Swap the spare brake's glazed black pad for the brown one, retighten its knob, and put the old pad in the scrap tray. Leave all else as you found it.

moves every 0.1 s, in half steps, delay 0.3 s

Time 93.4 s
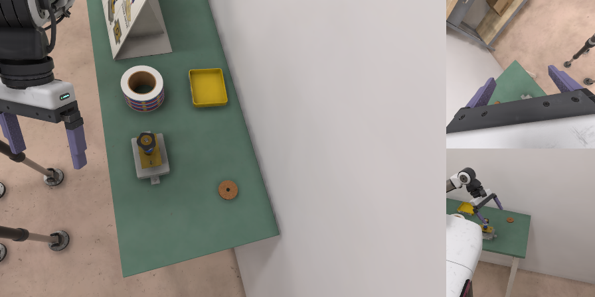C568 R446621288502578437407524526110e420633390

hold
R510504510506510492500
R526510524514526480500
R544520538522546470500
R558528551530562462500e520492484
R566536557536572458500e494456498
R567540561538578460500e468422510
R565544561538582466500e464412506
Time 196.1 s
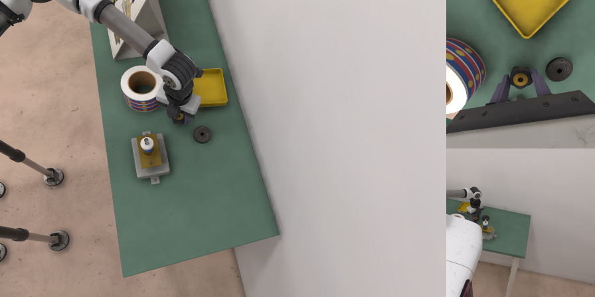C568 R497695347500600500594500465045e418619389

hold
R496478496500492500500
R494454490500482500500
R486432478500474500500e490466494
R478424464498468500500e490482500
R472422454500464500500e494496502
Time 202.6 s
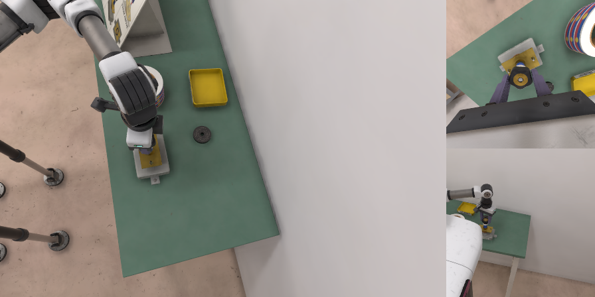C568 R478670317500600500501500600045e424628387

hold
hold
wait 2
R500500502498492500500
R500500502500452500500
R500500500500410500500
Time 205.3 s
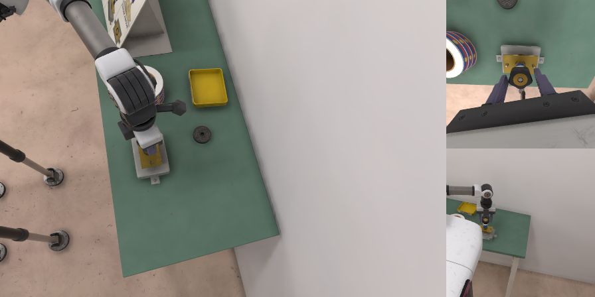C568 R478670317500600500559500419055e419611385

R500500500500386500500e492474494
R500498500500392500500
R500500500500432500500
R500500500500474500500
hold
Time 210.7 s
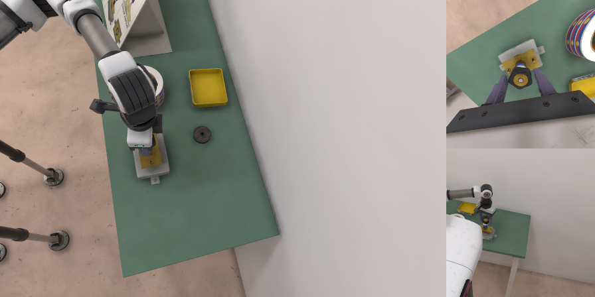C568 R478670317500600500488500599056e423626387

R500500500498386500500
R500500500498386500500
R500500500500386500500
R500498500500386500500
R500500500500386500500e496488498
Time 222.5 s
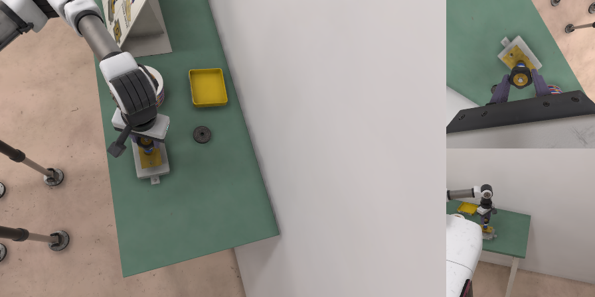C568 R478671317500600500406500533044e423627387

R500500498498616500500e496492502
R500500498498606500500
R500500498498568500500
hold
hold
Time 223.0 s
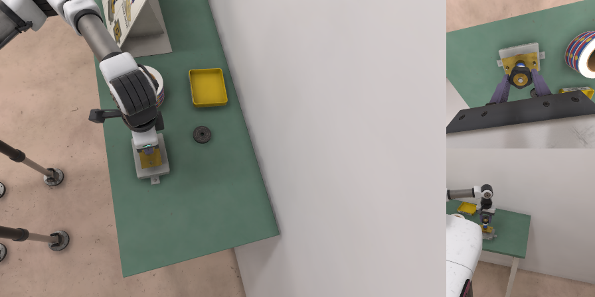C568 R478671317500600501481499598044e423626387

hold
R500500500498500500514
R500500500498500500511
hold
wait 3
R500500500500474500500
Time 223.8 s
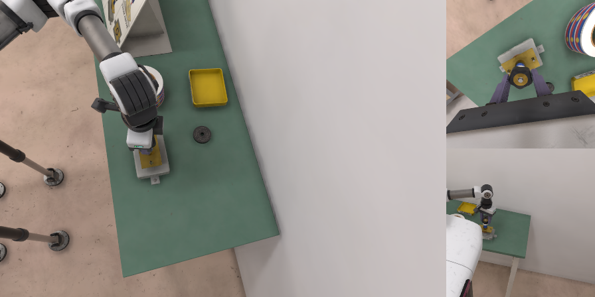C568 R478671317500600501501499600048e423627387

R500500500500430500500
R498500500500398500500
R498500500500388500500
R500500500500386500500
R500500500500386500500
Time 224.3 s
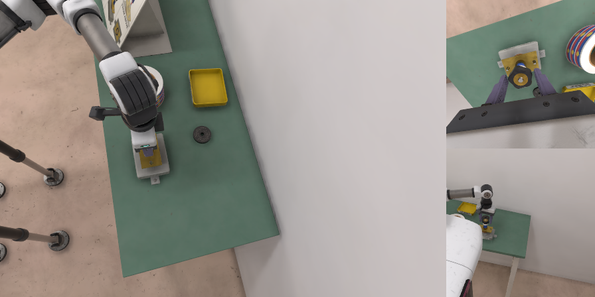C568 R478671317500600500469500595055e423625387

R500500500500386500500
R500500500500386500500
R500500500498386500500
R502500500498386500500e492476496
R500498500500386500500e498492498
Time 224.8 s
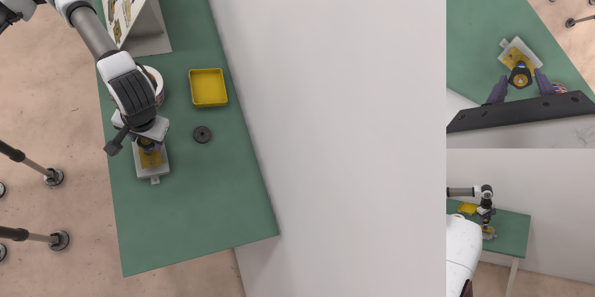C568 R478671317500600500402500521055e420617386

R500500500500386502500
R500500500500386500500e502506502
R500500500500384500500
R500500500500386500500e500498498
R500500500500386500500e500502500
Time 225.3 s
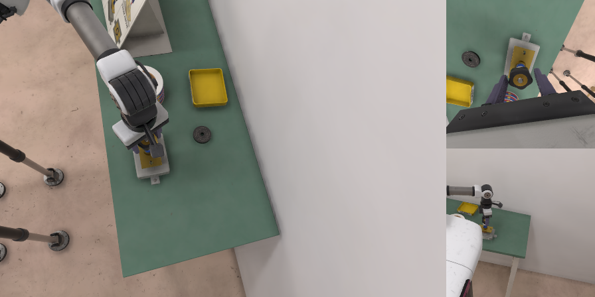C568 R478671317500600500425500433055e419612385

R500500500500386500500e500498498
R500500500500386502500e502506502
R500500500500386500500
R500500500500386500500e502508502
R500500502500386500500e500506502
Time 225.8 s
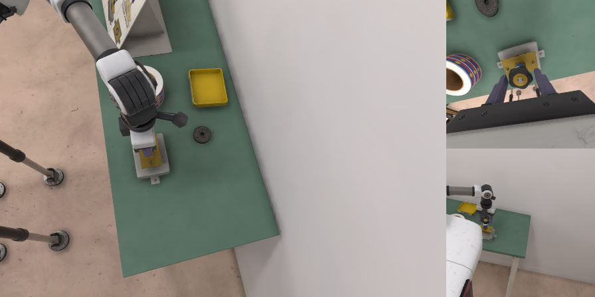C568 R478671317500600500531500405055e419612385

R500500500500386500500e498492498
R500500500500384502500e500498500
R500498500500384502500e500496498
R500500500500410500500
R500500500500456500500
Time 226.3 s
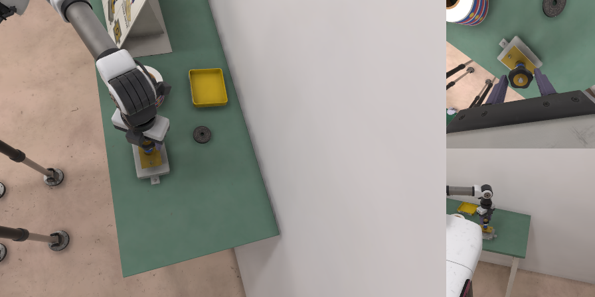C568 R478671317500600500595500469055e419611386

hold
R500500500500500500500
R500500500500500500477
hold
hold
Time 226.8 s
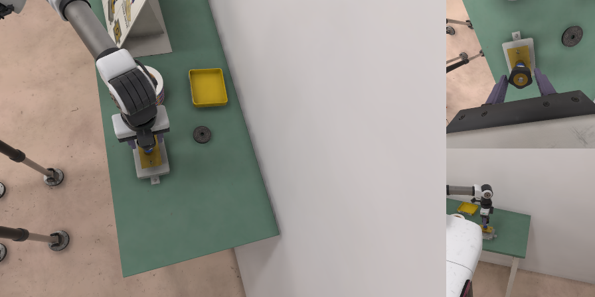C568 R478671317500600500595500530055e418610385

hold
hold
hold
R500500500500526500500
R500500500500568500500
R500500500500600500500
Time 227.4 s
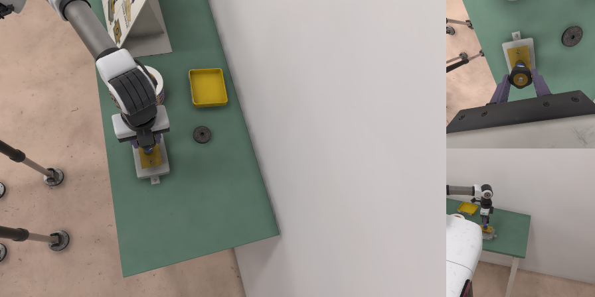C568 R478671317500600500595500530044e418610385

R500500500500610500500e512540508
R500500500500612498500
R500500500500612498500
R500502500500612498500
R500502500500612498500
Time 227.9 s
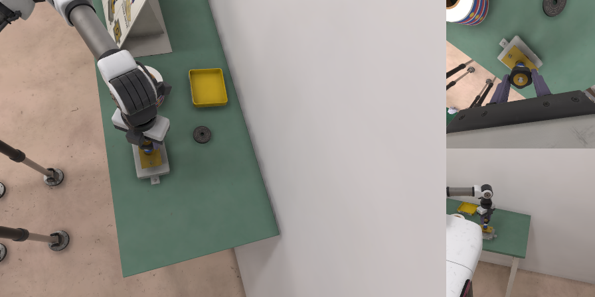C568 R478671317499600500591500459044e420616386

R500502500500612500500
R500502500500612500500e508534502
R500502500500614500500
R500502500500614500500e500506502
R500502500500612500500e496490502
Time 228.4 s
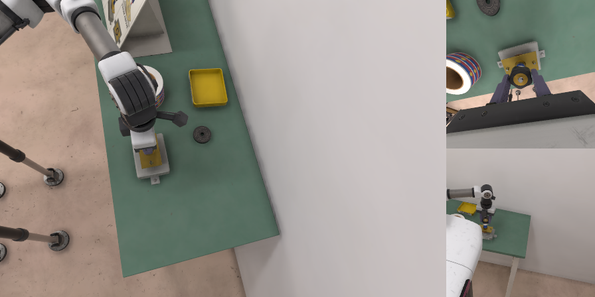C568 R478671317500600500512500401044e422623387

R500502500500612500500
R500502500500612500500
R500502500500612500500e498494500
R500502500500612500500
R500502500500612500500
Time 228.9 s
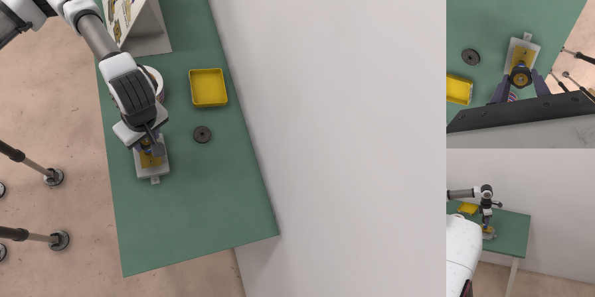C568 R478671317500600500421500439044e423626387

R500502498500612500500e500506502
R500502498500612500500e496486500
R500502498498614500500
R500502500498614500500
R500502500500612500500e498498502
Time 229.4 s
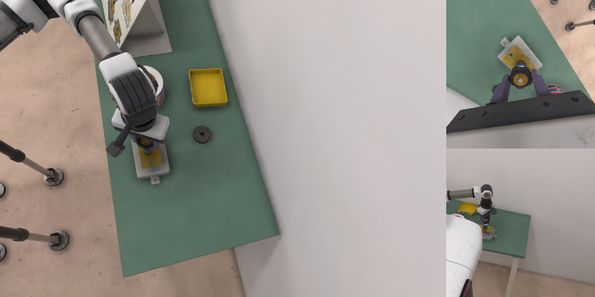C568 R478671317500600500406500535044e423627387

R500502498500612498500e496486500
R500502498498600498500
R500502500498580500500
R500502500500564500500
R500502500500558500500
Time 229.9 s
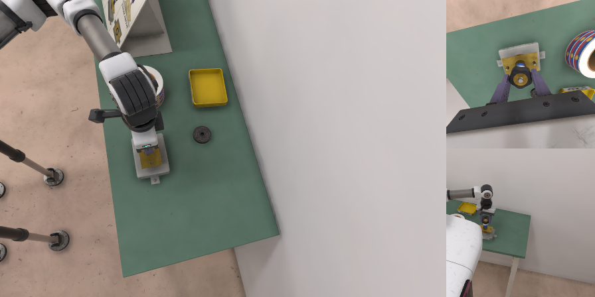C568 R478671317500600500472500596044e423626387

R500502500500544500500
R500502500500524500500
hold
hold
R500502500500524500500
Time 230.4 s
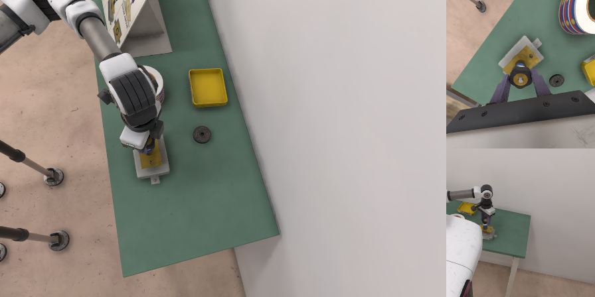C568 R478671317500600500531500595044e424629387

R500502500500544500500
R500502500500536500500
hold
hold
hold
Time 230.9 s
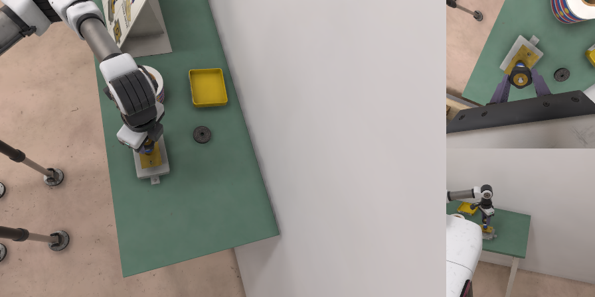C568 R478671317500600500548500587044e424630387

R500502500500504500520
hold
hold
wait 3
R498486500e496482500
R500466500e492456498
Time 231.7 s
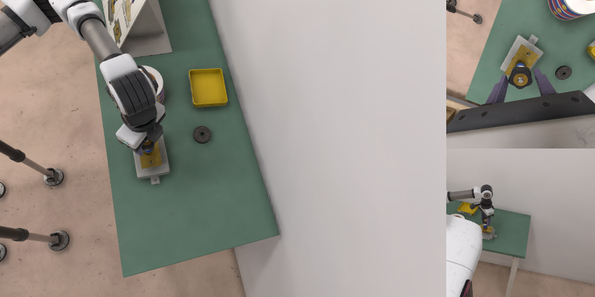C568 R478671317500600500551500586062e424631387

R502454502498488498500e488448498
R506460502498466494500e484456502
R518472508496440488500
R532480516492420484500
R542490522488408482504
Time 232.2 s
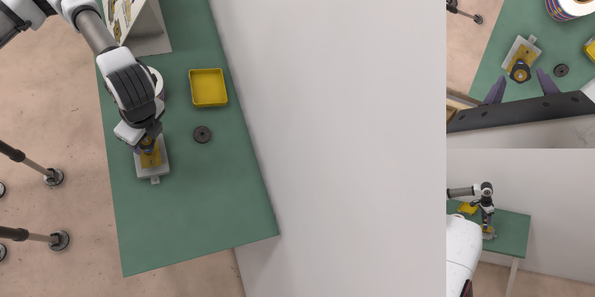C568 R478666317501600500549500587064e423624387

R546500524484404482500
R546508524482402482500
R546512524478404482500
R544518524474404482500
R544520524470406482500
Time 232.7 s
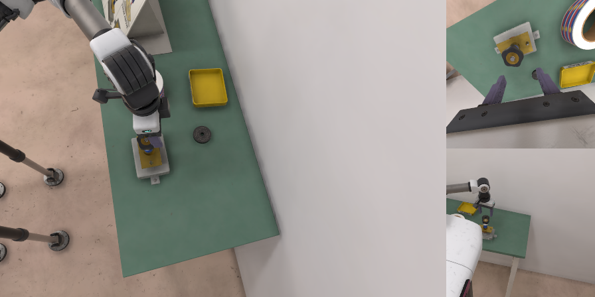C568 R487661321516599497480506598064e417618389

R542522522466408482500
R540524522462408482500
R540526520458410484500e488536516
R538528520456412484500e488542516
R536530518452412486500e492552514
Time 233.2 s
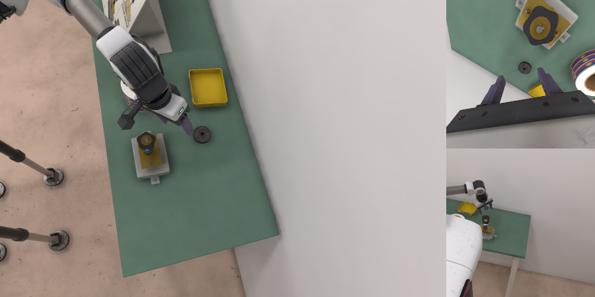C568 R497665327533594496420530552068e413620392

R534530518448414486500
R534532518446416486500
R530536516442418485500
R526538514440422485500
R524540512438426485500
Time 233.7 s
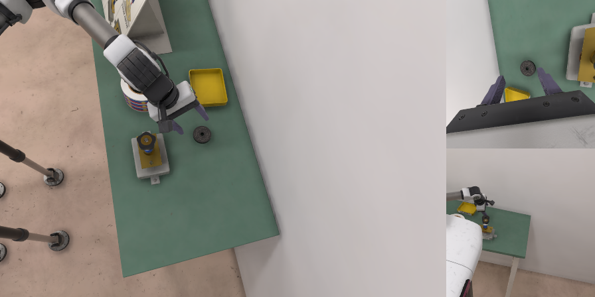C568 R508673332550586494418545464068e410632396

R520540508446438488500
R514546506460456492500
R508548504476474496500
R502548502
R500538502498498498500
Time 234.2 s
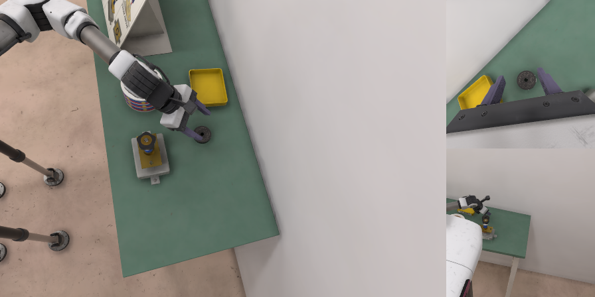C568 R515683336567574492477510403068e407653398

R500520502
hold
hold
hold
hold
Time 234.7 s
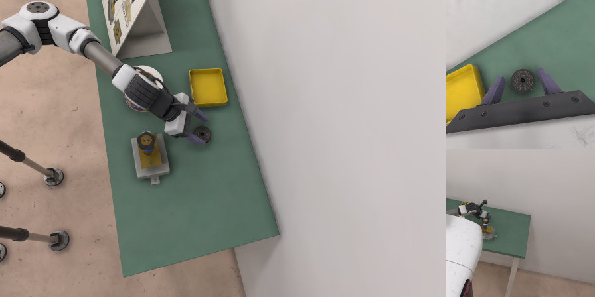C568 R516693337570571492488500401068e404664396

hold
hold
R500518498
R500532498500500500475
R500526498
hold
R500500500
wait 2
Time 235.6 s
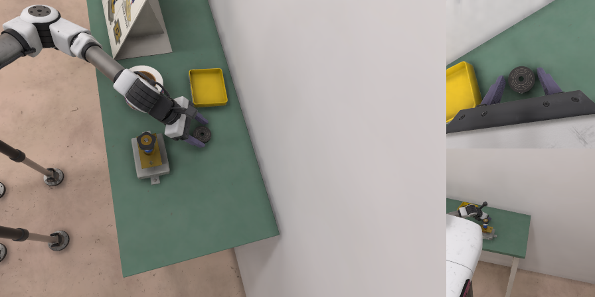C568 R516698336570571492488500401068e404666396

R500498500
R500484500
R500470500
R500464500
R500468500
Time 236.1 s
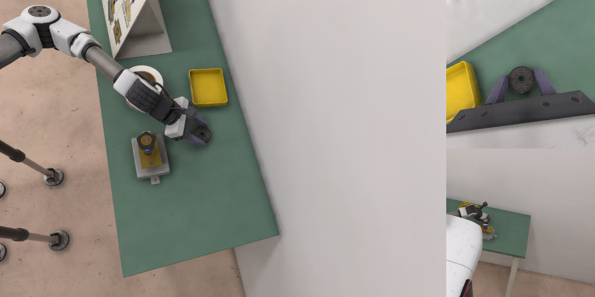C568 R516698336570571492488500401055e404666396

R500482500
hold
R500498500
hold
hold
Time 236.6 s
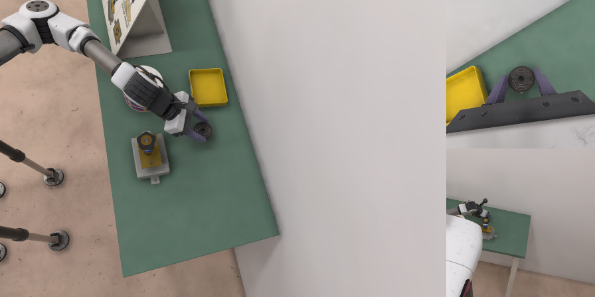C568 R516691336570571492488500401055e405662396

hold
R504488526500492500500
R506476554500484500500
R507472584500476502500
R509472602500472500500
R509476612500470500500
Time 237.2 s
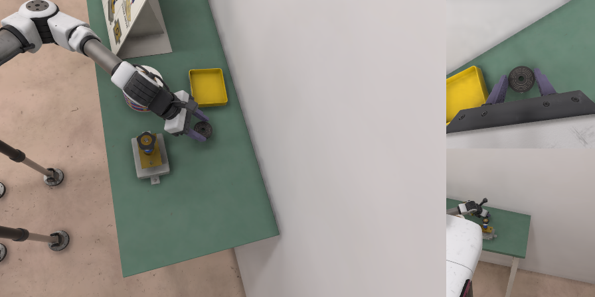C568 R516690337570571492489500401055e405662397

R509482614502468500500
R509492606502472500500
R507506592500476500500
R503522558500486500500
R502534524
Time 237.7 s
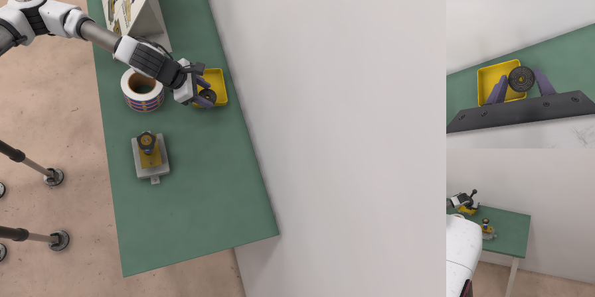C568 R519683364569572511515500401055e400658400

R502524506
R500510502
hold
hold
R498520500
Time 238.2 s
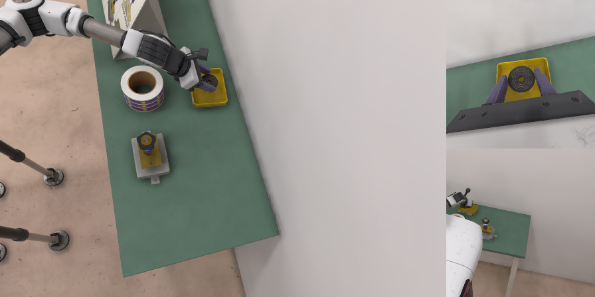C568 R520688378567572518526500403055e397660400

R496540502
R498546504
R498538502
R500522500
hold
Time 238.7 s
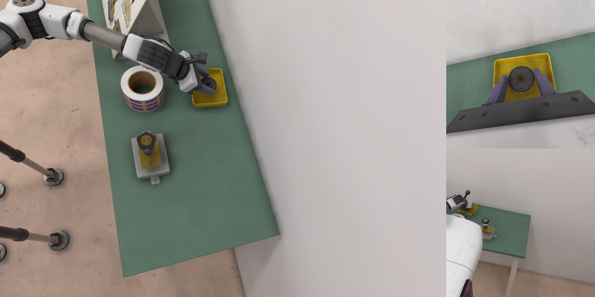C568 R520693378567572518526500403055e396663400

hold
R500500500
R500498500500500500514
R500498500500500500509
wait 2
R500496500
